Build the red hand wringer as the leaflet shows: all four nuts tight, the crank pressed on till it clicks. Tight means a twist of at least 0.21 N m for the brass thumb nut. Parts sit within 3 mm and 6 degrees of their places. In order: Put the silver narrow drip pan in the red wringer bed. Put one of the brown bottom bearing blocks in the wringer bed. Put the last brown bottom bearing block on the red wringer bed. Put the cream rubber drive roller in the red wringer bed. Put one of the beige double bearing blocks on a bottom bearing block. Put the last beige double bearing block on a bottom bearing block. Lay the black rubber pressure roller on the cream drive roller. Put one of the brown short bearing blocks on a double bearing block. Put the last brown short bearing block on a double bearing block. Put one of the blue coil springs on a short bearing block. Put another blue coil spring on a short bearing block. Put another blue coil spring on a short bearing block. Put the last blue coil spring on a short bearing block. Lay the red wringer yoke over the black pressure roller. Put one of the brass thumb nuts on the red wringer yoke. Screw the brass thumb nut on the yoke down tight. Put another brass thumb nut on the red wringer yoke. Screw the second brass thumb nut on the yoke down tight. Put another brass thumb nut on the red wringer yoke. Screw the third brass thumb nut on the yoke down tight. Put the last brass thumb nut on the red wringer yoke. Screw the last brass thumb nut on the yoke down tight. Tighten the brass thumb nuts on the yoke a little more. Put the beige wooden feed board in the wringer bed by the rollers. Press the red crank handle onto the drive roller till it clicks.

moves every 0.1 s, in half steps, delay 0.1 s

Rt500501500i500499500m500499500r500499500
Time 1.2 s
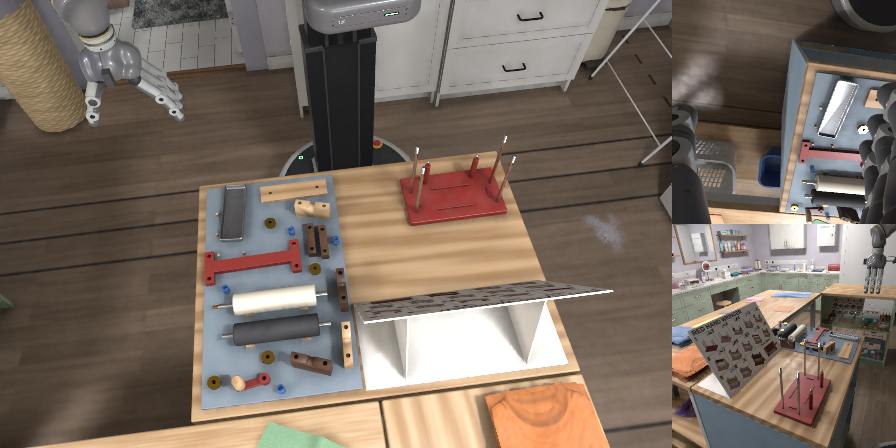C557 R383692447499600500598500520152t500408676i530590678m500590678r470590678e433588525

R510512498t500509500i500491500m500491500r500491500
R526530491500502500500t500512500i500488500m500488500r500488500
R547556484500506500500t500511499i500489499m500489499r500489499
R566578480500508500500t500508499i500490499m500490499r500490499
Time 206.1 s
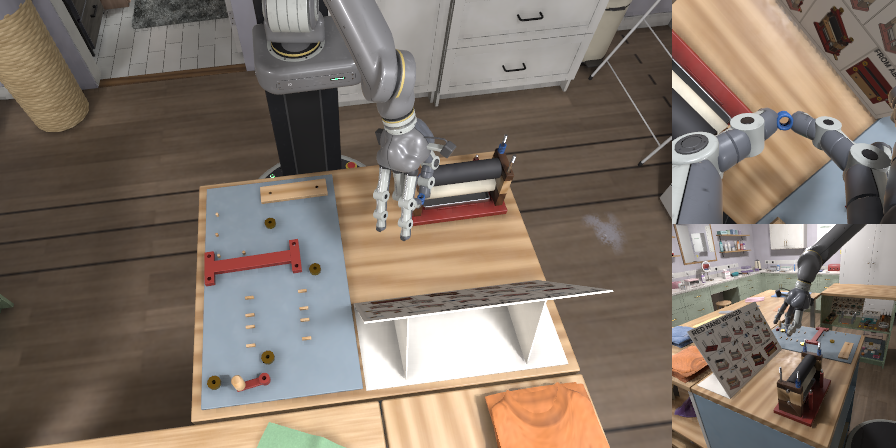C557 R535711404527594478439499421008t500484674i530599675m500515676r470598675e467591483

R606478563
R610482563
R612484563
R613482560
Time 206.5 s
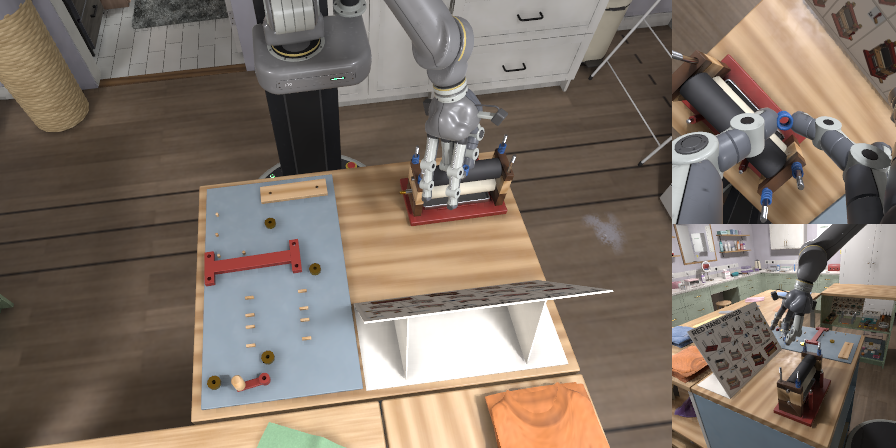C557 R560707418527594479439500421008t500484674i530599675m500515676r470598675e476590488

R606486554
R594494546499498498500
R572506534
R542520521
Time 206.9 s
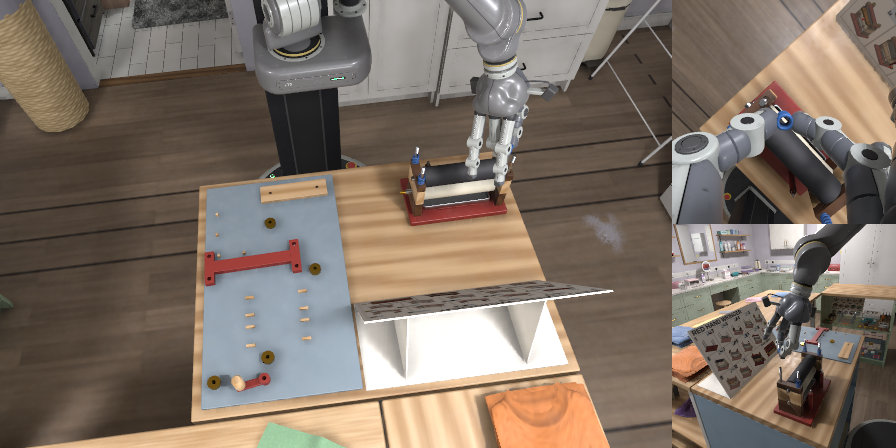C557 R582705429527594479440500420008t500484674i530599675m500515676r470598675e487593486

R518520512
hold
R500500500
hold
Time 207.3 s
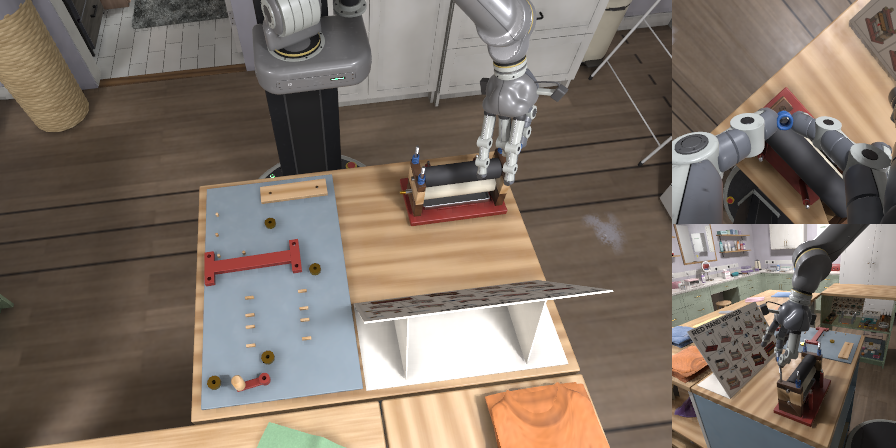C557 R586708431528594479440500420008t500484674i530599675m500515676r470598675e491595485

hold
R500504500498500501500
R499510503497500503500
R498514501497500503500
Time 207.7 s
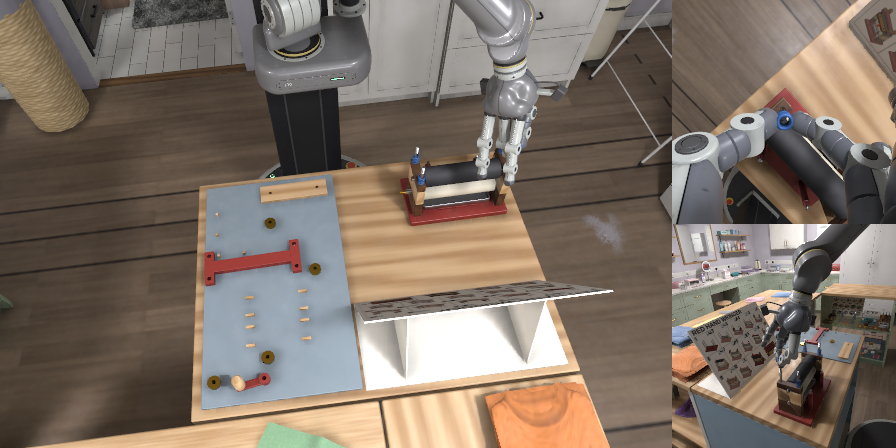C557 R586709431527594478440499420008t500484674i530599675m500515676r470598675e491595485

R500510500
R500508500
R498506501
R500506500
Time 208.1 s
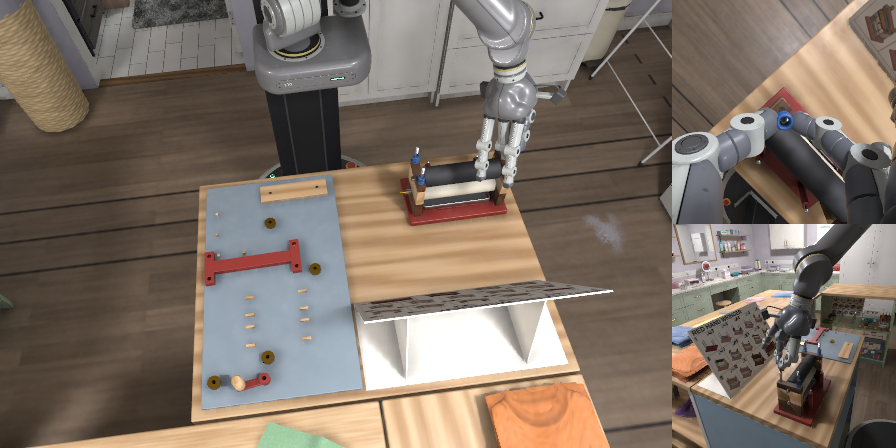C557 R586711431526594477440498420008t500484674i530599675m500515676r470598675e493595485

R500506500
R500506500e499504494
Re498502494
hold
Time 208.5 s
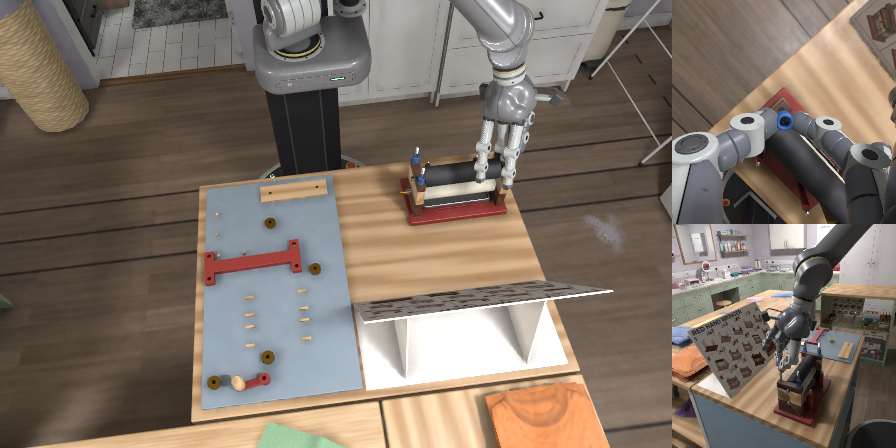C557 R586712431526594477440497420008t500484674i530599675m500515676r470598675e493596484

hold
hold
R500508500
R500514500
R500516500
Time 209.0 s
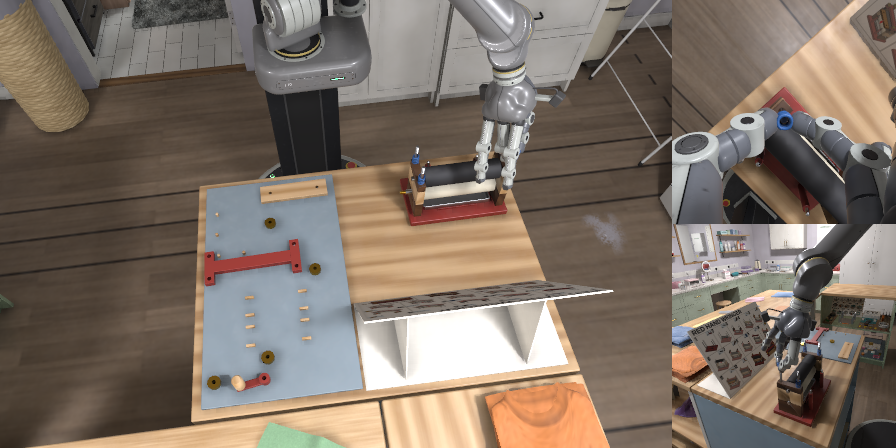C557 R586713431526594477440497420008t500484674i530599675m500515676r470598675e493596483

R500512500
R500508500
R500506500
R500508500
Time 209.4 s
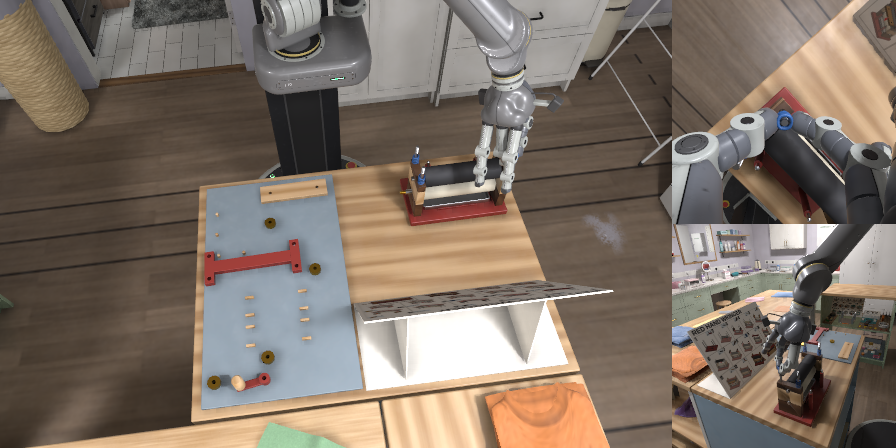C557 R587716431526594477440497420008t500484674i530599675m500515676r470598675e494597482

R500510500
R498520501
R498530501
R500528500
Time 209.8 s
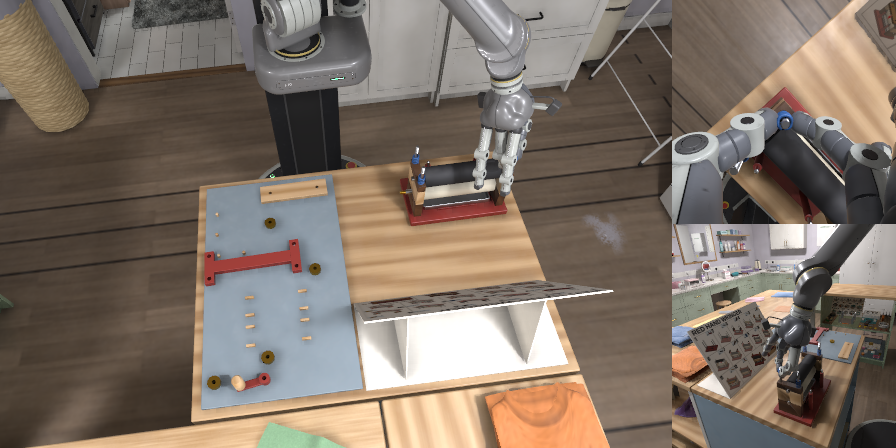C557 R586719431526594477440497420008t500484674i530599675m500515676r470598675e495598482

R500522500
R500516500
R500512500
hold
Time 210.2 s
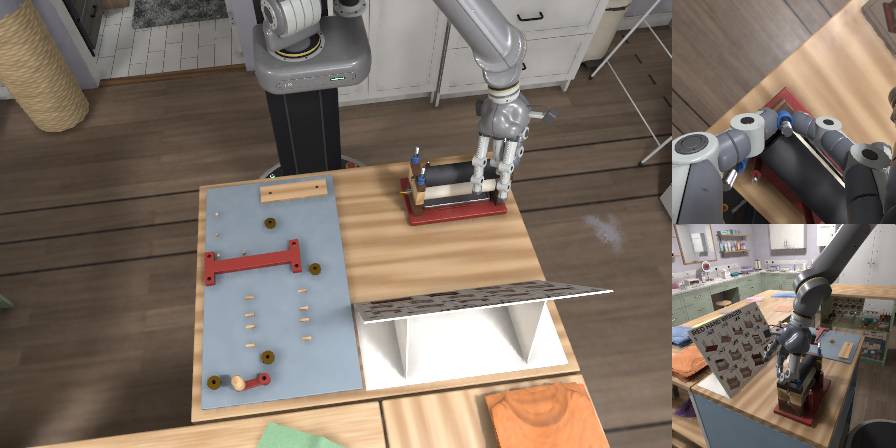C557 R587724431526594477440498420008t500484674i530599675m500515676r470598675e498599480

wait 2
Rt500511496m500482493
Rt500499500m500499500
Rt500498500m500501500
Rt500498500m500502500
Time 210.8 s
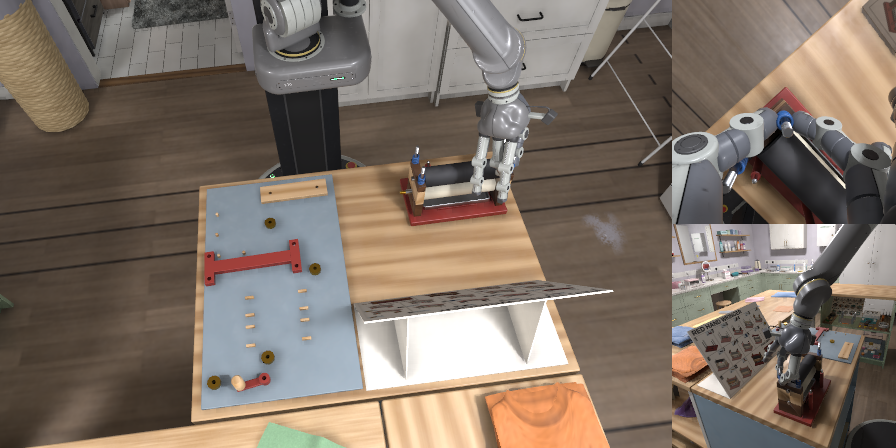C557 R587724431526594477440497420011t500482675i530599675m500516677r470598675e498599480

Rt500497500m500503500
Rt500497500
Rm500502500
Rt500497500i500512493m500502500r500512493
Rt500497501i500515490m500503501r500516490
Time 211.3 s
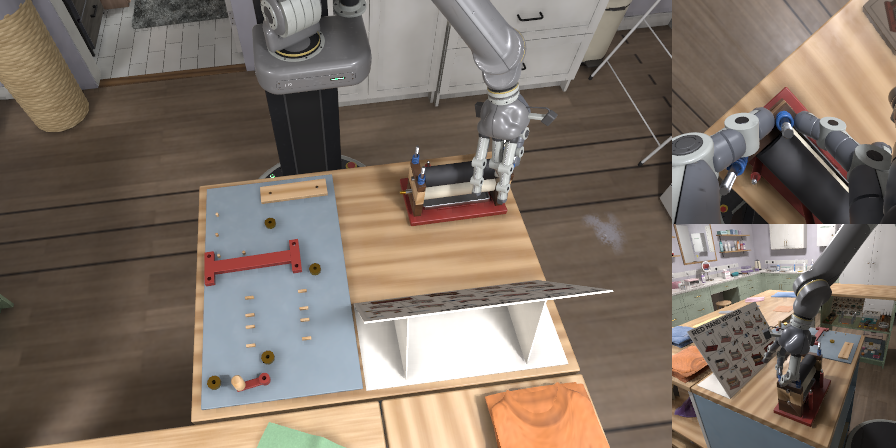C557 R587725431526594477440497420018t500479675i530599675m500520677r470599675e498600480

Rt500497501i500515490m500503501r500520486
Rt500497501i500514490r500514489
Ri500512491r500510492
Rm500501500r500506495
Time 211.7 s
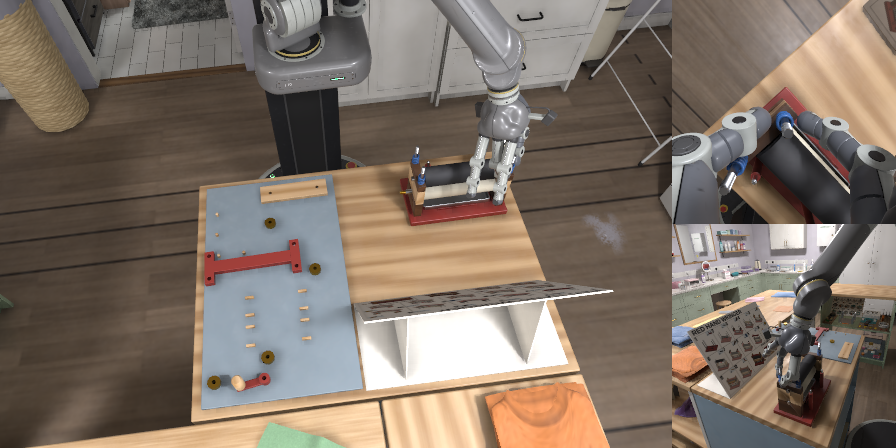C557 R587725431526594477440497420023t500476676i530619662m500522678r470619661e498600480

Ri500503497r500504497
hold
R498494501i500502498
R500484500i500504496
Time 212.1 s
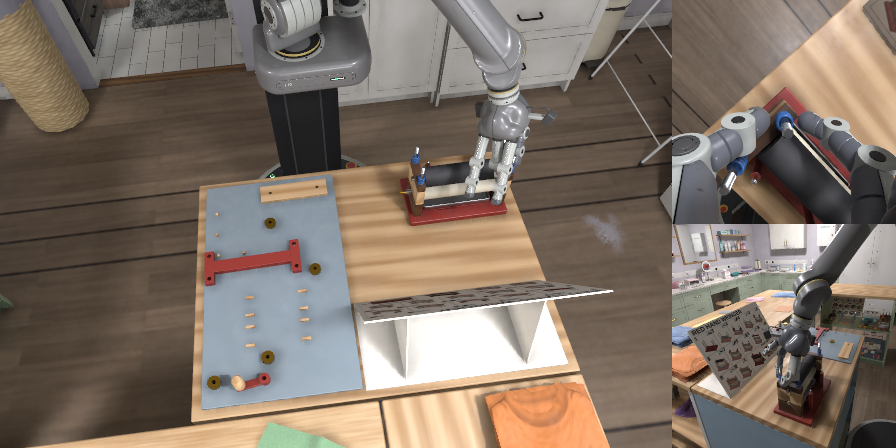C557 R587725431526594477440497420025t500475676i530621660m500523678r470625657e498600480

R499468498
R499454498
R500452500i500503497
R502460499
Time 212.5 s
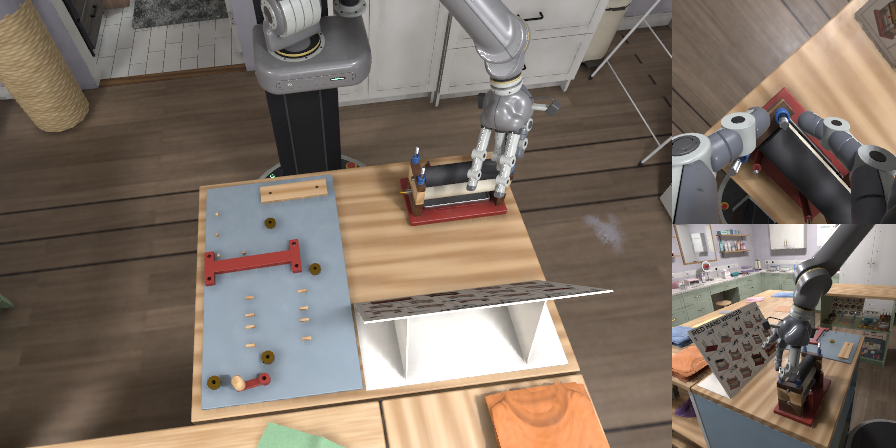C557 R586715431526594477440497420025t500475676i530622660m500523678r470625657e494597483

R502474499i500503497
R500490500
hold
Ri500503497
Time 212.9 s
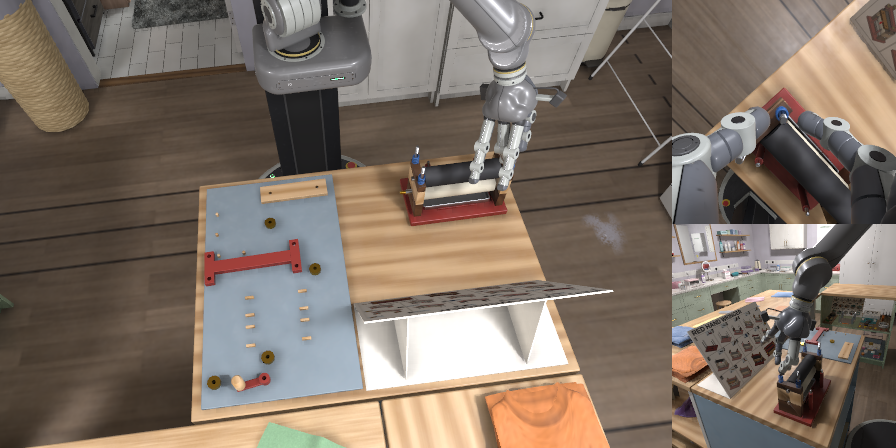C557 R587712431526594477440497420025t500475676i530620661m500523678r470625657e493596484

hold
Rt500496501i500502498m500504501r500498501
Rt500482505i500497502m500519505r500491507
Rt500456507i500485511m500540506r500479515
Rt500441500i500476513m500557500r500474516
Rt500450495i500480510m500543496r500475514
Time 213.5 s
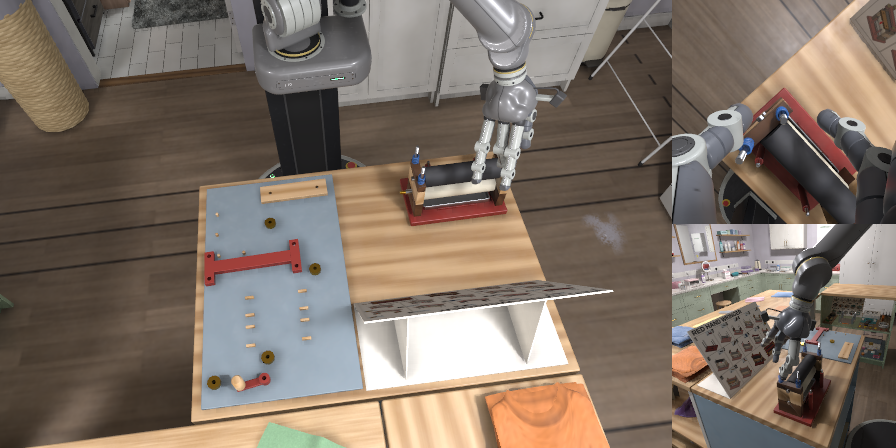C557 R587712431526594477440497420080t500449683i530609670m500551684r470611667e493596484

Rm500527494
Rt500486495i500495502m500513496
Rt500494497
hold
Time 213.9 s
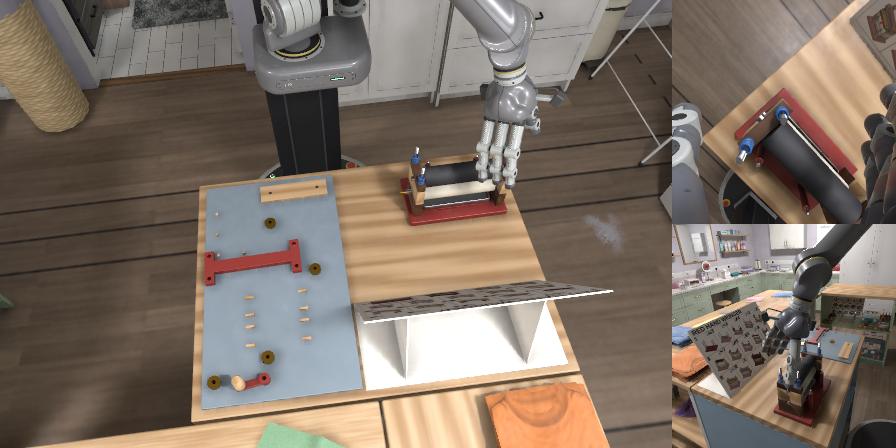C557 R587712431526594477440497420152t500410677i530592678m500589678r470591678e493596484

R497486499t500506499i500491500m500491500r500491500
R490466498t500511500i500488500m500488500r500487500
R473452492499496503500t500512500i500489500m500489500r500489500
R449450483500494504500t500509500i500489500m500490500r500489500
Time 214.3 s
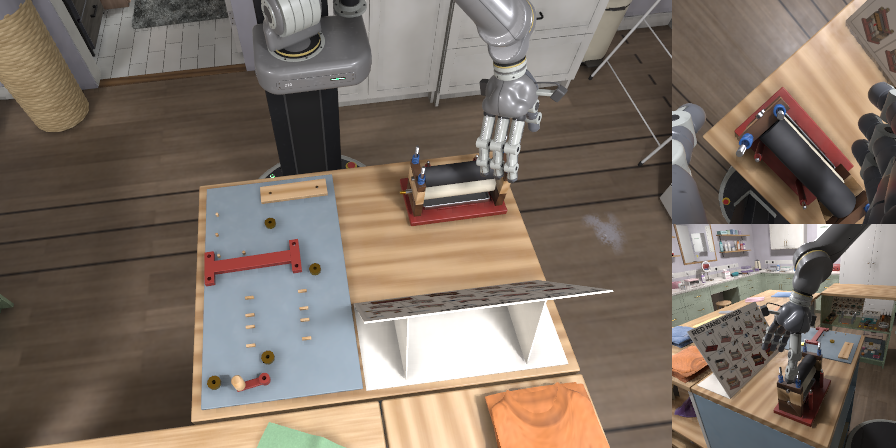C557 R585707431526594477440497420139t500417676i530580679m500580679r470580678e492595485

R423460474501490506500t500507500i500489500m500489500r500488500
R399474468501488508500t500506500i500489500m500489500r500489500
R385486465501486508500t500506500i500489500m500489500r500489500
R382494464502484510500t500507500i500489500m500489500r500488500
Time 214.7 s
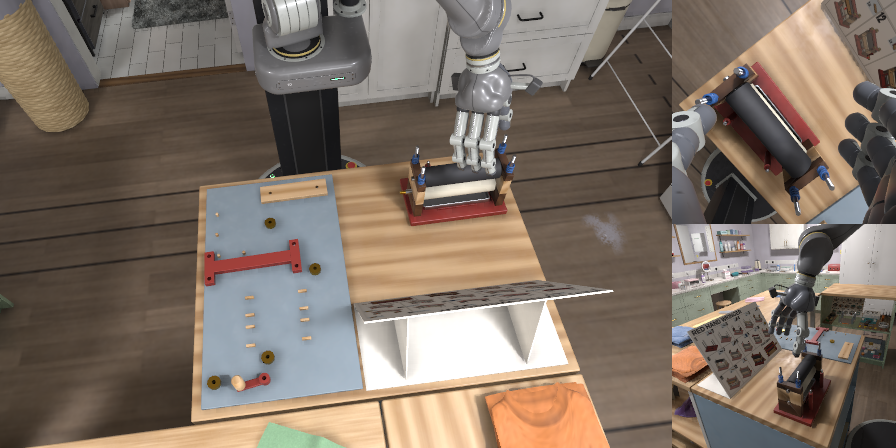C557 R566699425523595479447494415118t500426677i530567678m500567678r470567678e481590491

R383500466504486509500t500508499i500489500m500489500r500488500
R384504468504486509500t500509499i500489500m500489500r500488500
R383508466502484510500t500509499i500489500m500489500r500488500
R383514461502484510500t500509500i500489500m500489500r500488500
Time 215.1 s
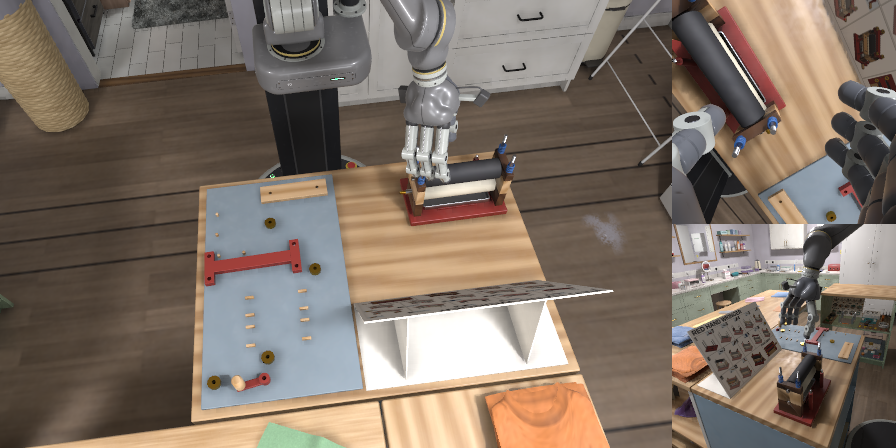C557 R540700418520597483458493410095t500435676i530554678m500553678r470552678e472587498

R383518457502484510500t500510500i500488500m500488500r500488500e474502490
R384524459502484510500t500511500i500488500m500488500r500488500
R383530461504484509500t500511500i500488500m500488500r500489500
R385536465504482509500t500511500i500494500m500494500r500495500
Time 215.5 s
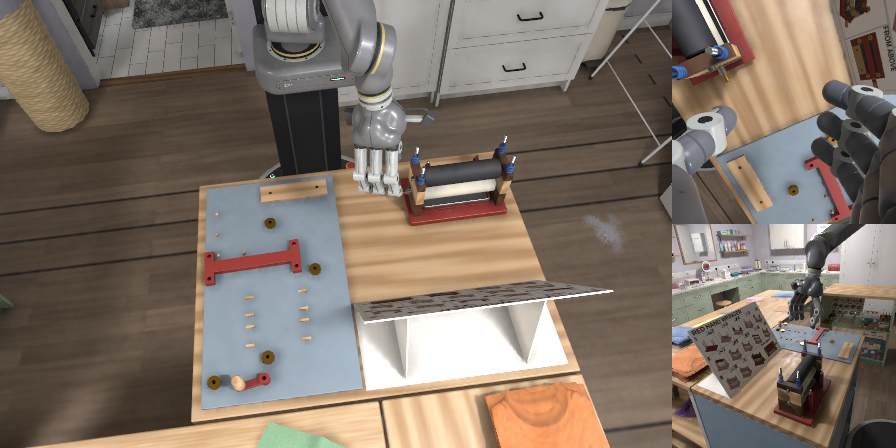C557 R513704410516598487470492405070t500446676i530540679m500539679r470538678e467587497

R386542464502482510500t500512500i500494500m500495500r500496500
R387548466502482510500t500512500
R388552468502482510500t500512500
R390556467504482509500t500505499i500496499m500496499r500496499
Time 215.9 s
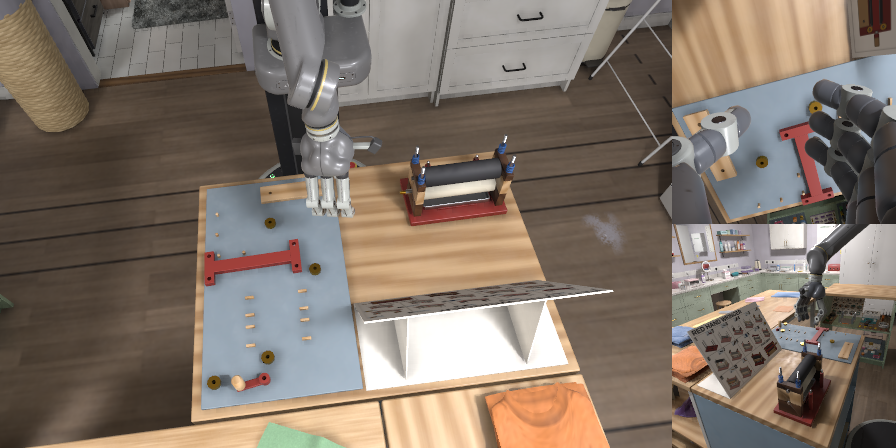C557 R488714403511599492485493401051t500459676i530533679m500533679r470533678e461589489

R391558469504482509500t500503500i500500499m500499500r500500499
R393556470504482509500t500503500i500501500r500501500
R397556473504482509500m500501500e456532449
R399558472504482509500t500502500e454536448
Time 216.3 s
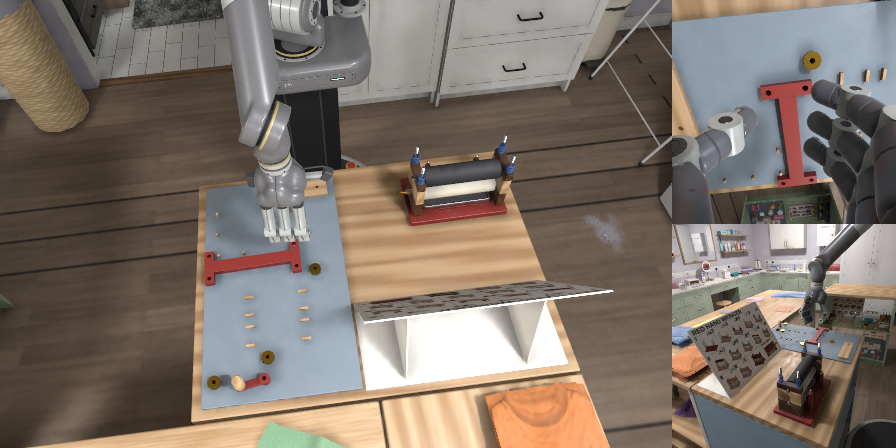C557 R463727396506600497500497400045t500464676i530532678m500532678r470532678e452595477

R407558473503482507500
R422556475502486506500
R442552482502490506500
R467544490500494504500
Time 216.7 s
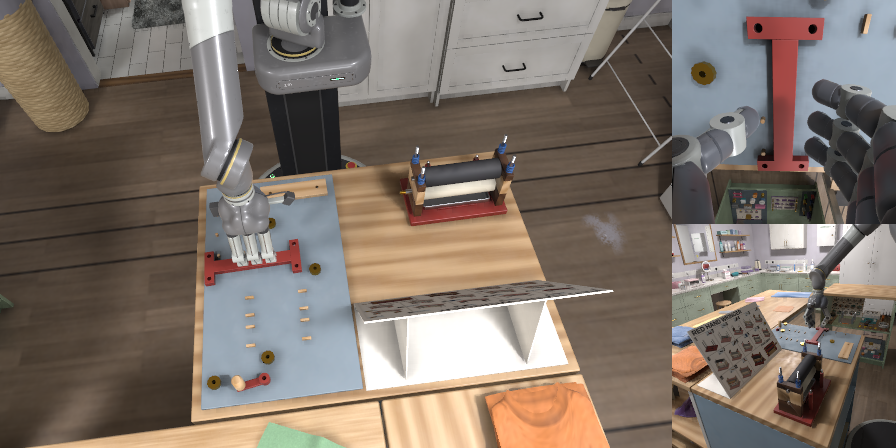C557 R444740391502600501512501401044t500465676i530533678m500532678r470533678e442604466

R485530496
hold
hold
hold
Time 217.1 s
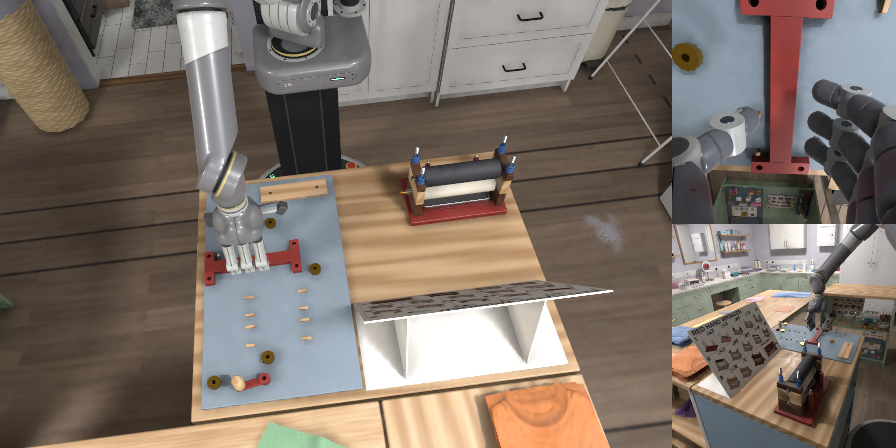C557 R440745390500600501514500401044t500465676i530533678m500532678r470533678e440608462

hold
R499518503500498500500
R497534503
R498540501
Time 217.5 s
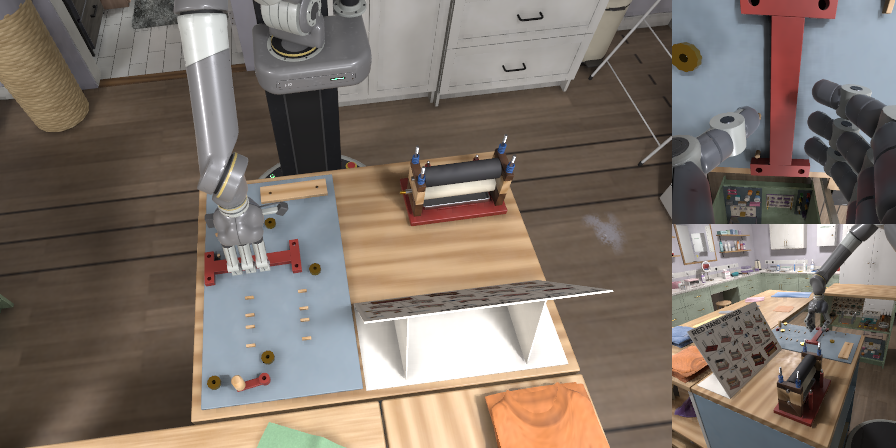C557 R440748391500600501515501401044t500465676i530533678m500532678r470533678e440608461

R499538498
R500528500
R500516500
R501510502
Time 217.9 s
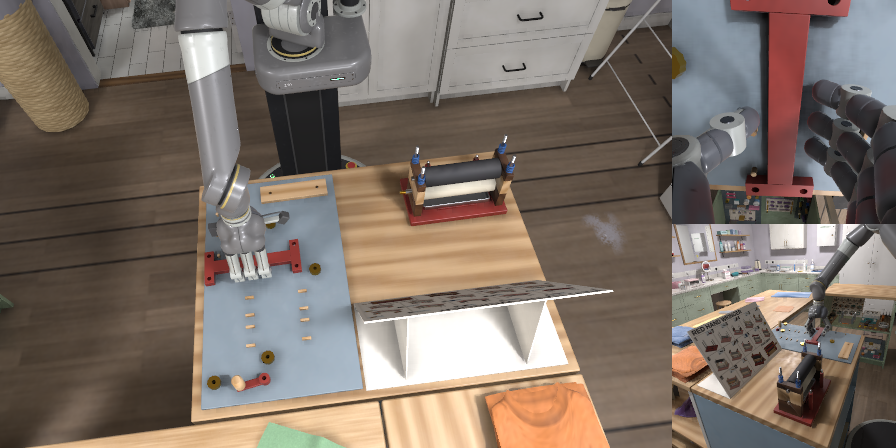C557 R440755390500600501515501401044t500465676i530533678m500532678r470533678e439612457

R501508502
hold
hold
Rt500508500i500491500m500492500r500492500
Rt500504499i500498499m500498499r500498499
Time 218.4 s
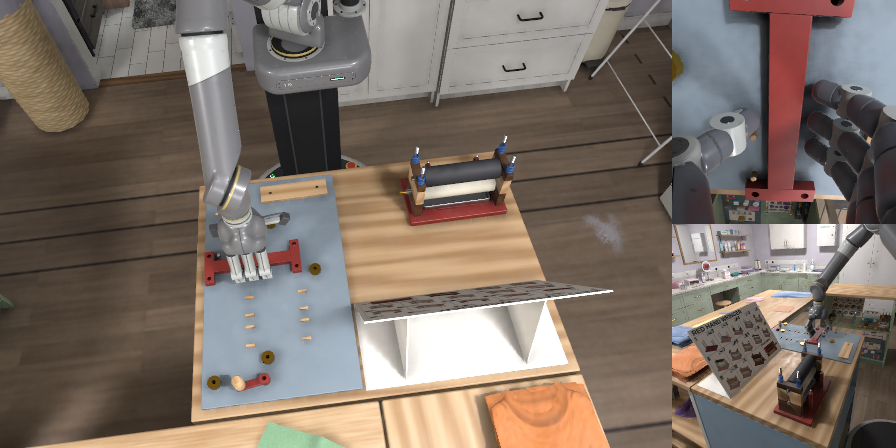C557 R440756391500600500515500401044t500465676i530533678m500532678r470533678e439613456

Rt500514496i500492498m500493498r500493498
Rt500522492i500487496m500489497r500489497
Rt500523492i500487497m500487497r500487497
Ri500489498m500489498r500489498
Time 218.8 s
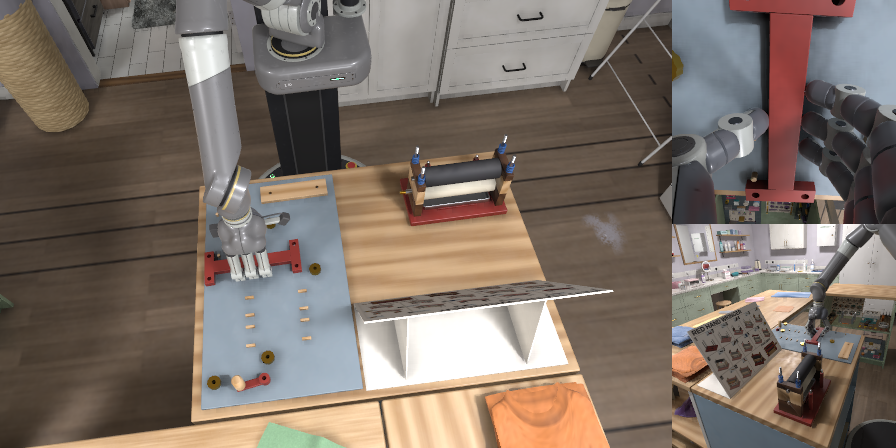C557 R440757391500600500515500401026t500476673i530525677m500525677r470525676e439613456

Rt500519493m500489497
Ri500489497r500489497
Rt500520493m500489497
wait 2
R500478500
R502456499
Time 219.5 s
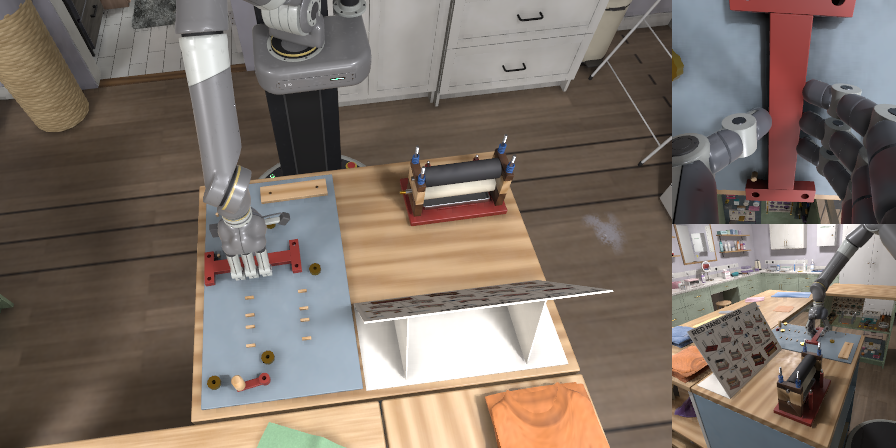C557 R440756391500600501515501401024t500477674i530524677m500524677r470524677e439613456

R507446501
R517446508
R539444514
R562438521
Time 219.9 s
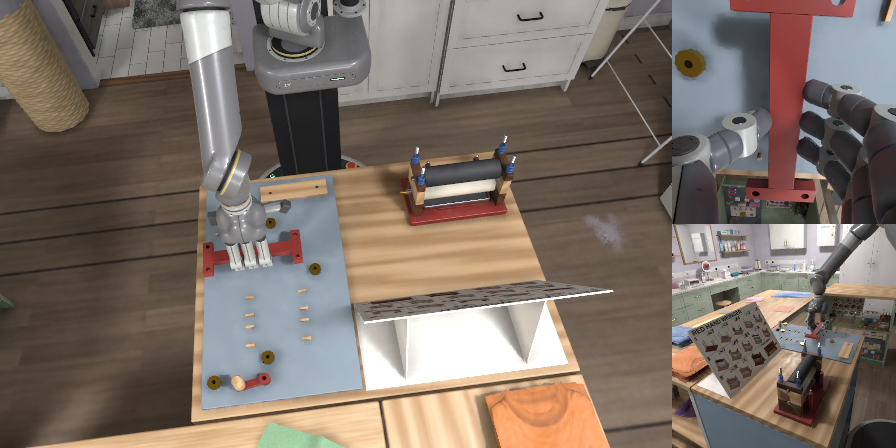C557 R443745392500600500515500401024t500477674i530524677m500524677r470524677e441607462

R584432529
R596428535
R602426534
R604428533
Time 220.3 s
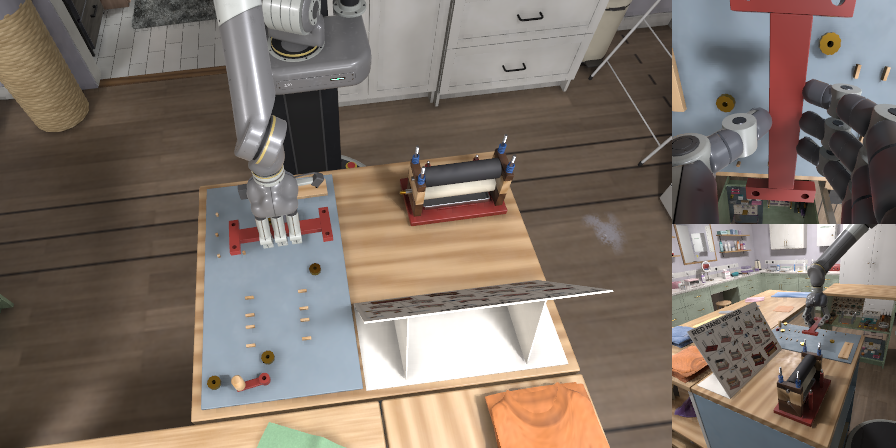C557 R462730398500600500515500401024t500477674i530524677m500524677r470524677e451598472

R603430532
R603432532
R606438535502502499500e527484536
R612444541
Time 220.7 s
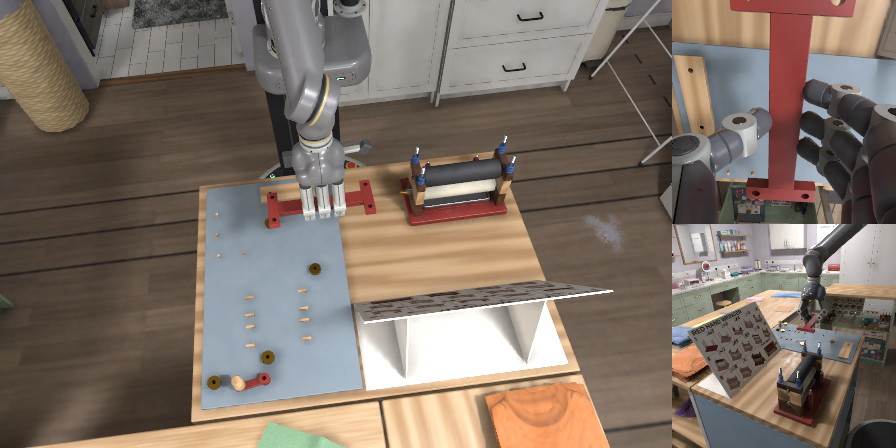C557 R485714405500600500515500401024t500477674i530524677m500524677r470524677e460591483

R615450544
R617456548
R619464549
R619474549
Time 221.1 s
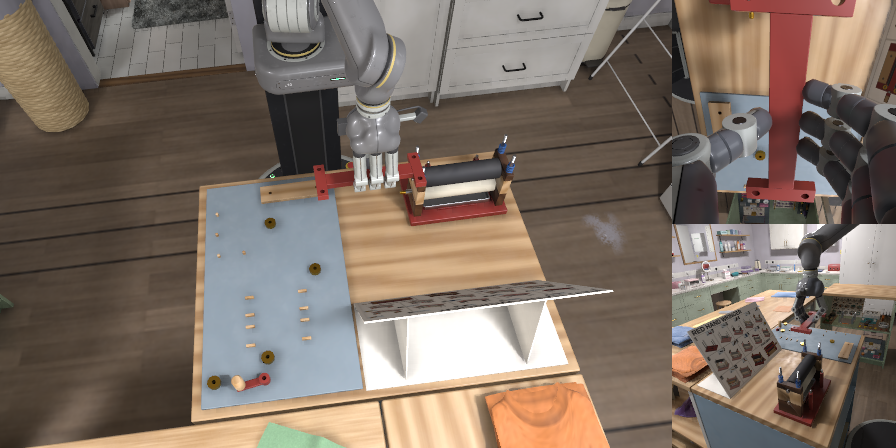C557 R511704414500600500514500401024t500477674i530524677m500524677r470524677e467589490

R618484551
R618494551
R617498549
R614502547
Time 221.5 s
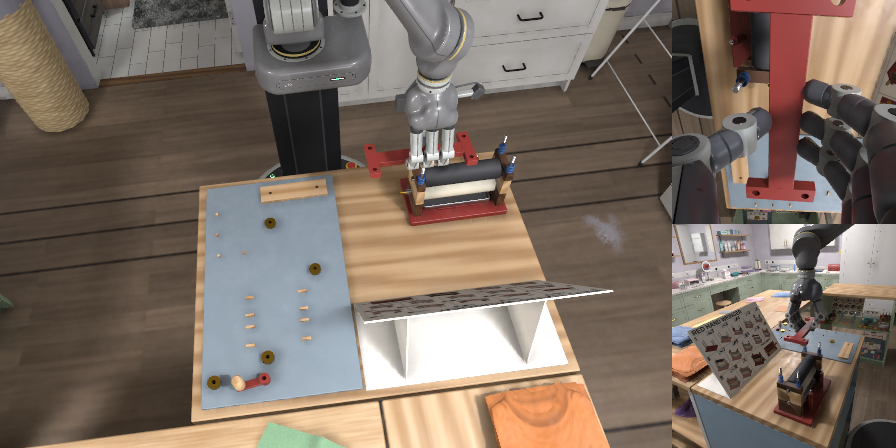C557 R538702425500600500514501401024t500477674i530524677m500524677r470524677e474590488

R602508545
R587514541
R558522527e526516474
R531528515
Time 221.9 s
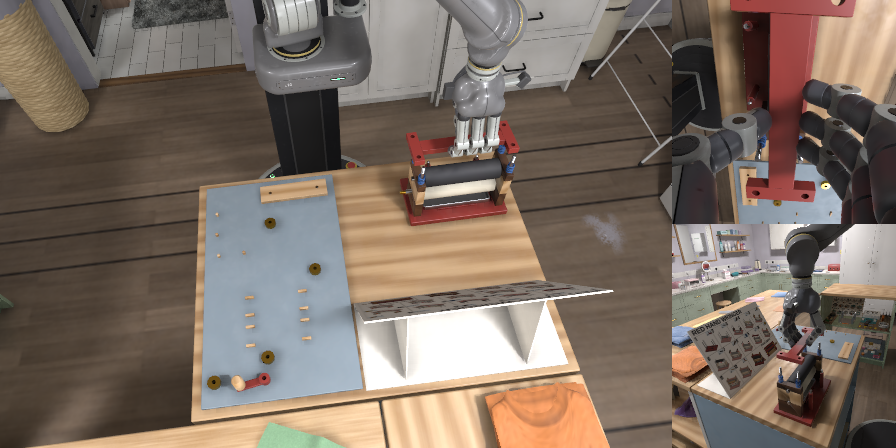C557 R560704434499600501514501401024t500477674i530524677m500524677r470524677e483594482

R511518504
hold
hold
hold
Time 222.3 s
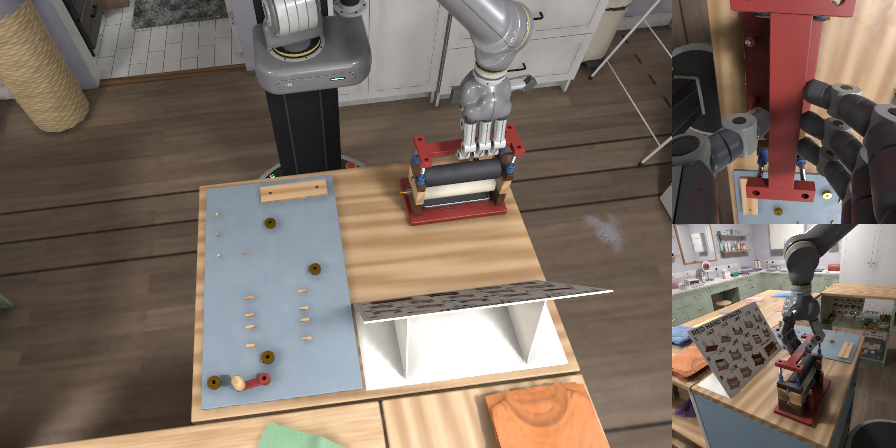C557 R563708435500600501514501401024t500477674i530524677m500524677r470524677e485596479

hold
hold
R499506498503500503500
R498512496505500507500
R500512496
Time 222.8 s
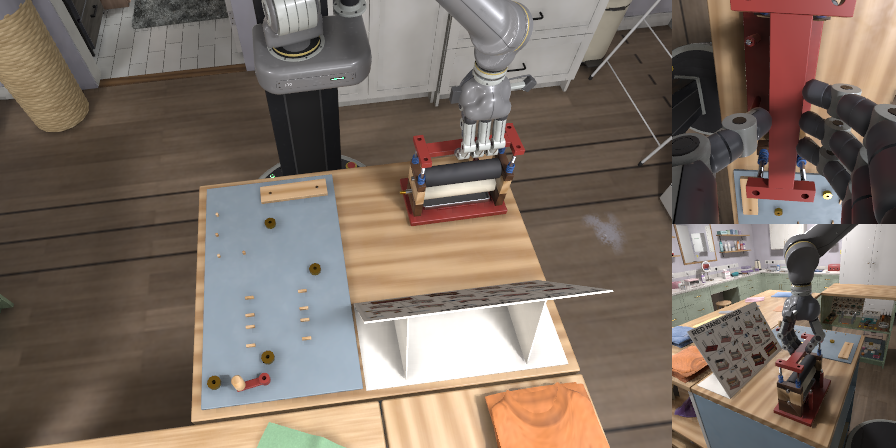C557 R563708435499600502514502401024t500477674i530524677m500524677r470524677e486596478

R501504497501500502500
R498502501
R500506500
R502506499
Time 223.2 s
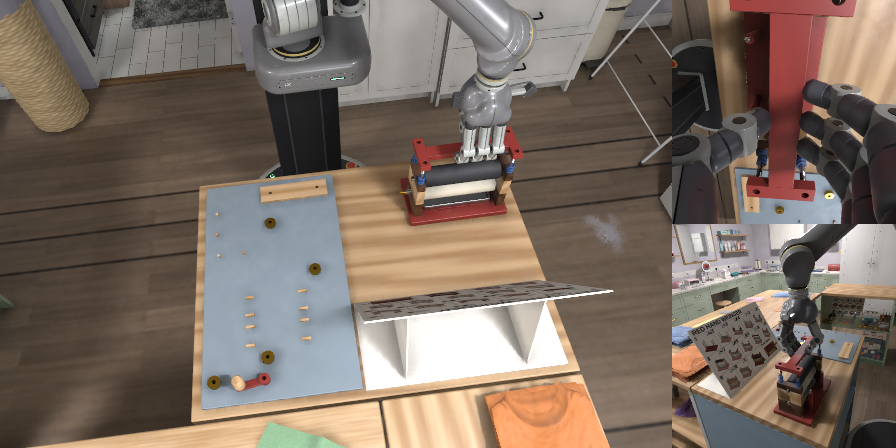C557 R562710434497600503514504401024t500477674i530524677m500524677r470524677e487598476

R501506502t500515494i500490498m500490498r500490498
R498506501t500485507i500506504m500506504r500506504
Ri500508504m500507504r500508504
hold
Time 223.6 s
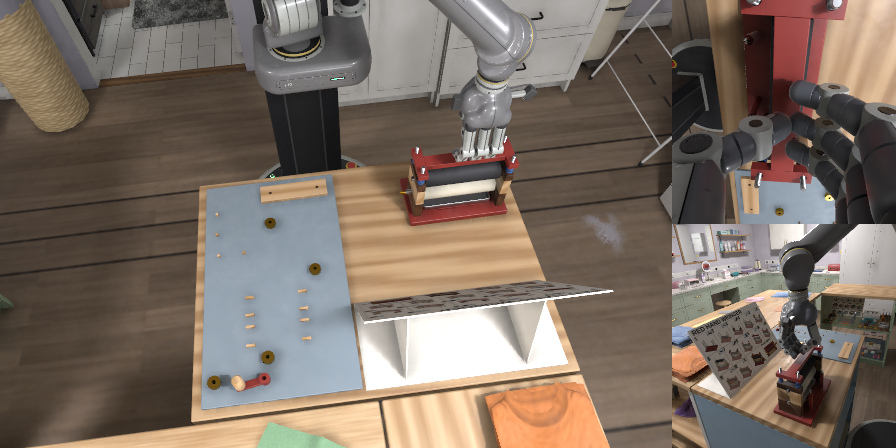C557 R563712435497600503514504401000t500492669i530514675m500515676r470514675e488598475

hold
R499492498m500501500
R499486498
R500484500
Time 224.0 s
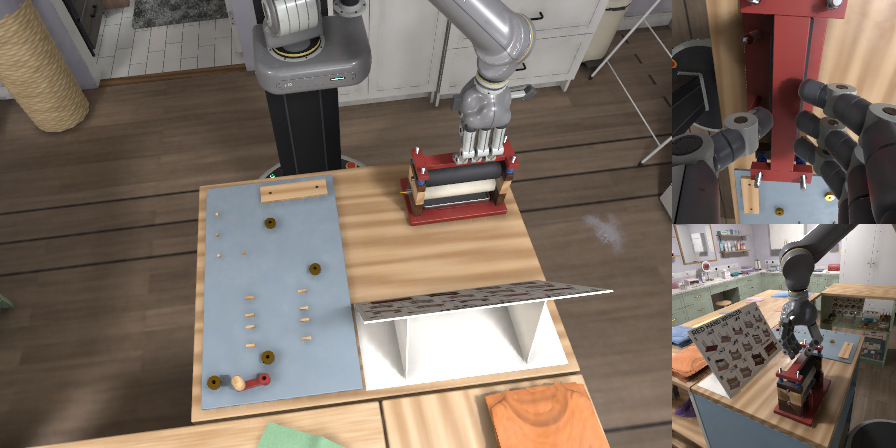C557 R563711434497600503514504401020t500477676i530521678m500521678r470521678e487598475

R500488500
R500494500
hold
hold
